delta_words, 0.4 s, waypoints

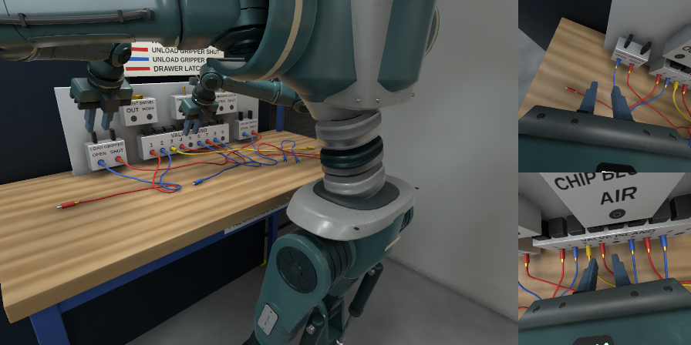R -218 238 939, -40 84 36, 67 0 74, 26. L -380 167 686, -44 83 34, 63 2 77, 26. Base. Camera 345, 1 38 93, 100 -3 0

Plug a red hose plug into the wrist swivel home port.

R right 99 up 48 away 57 tipaway 1 ccw 7 L left 19 down 52 near 33 tipnear 1 ccw 36 tipleft 1 B500500500
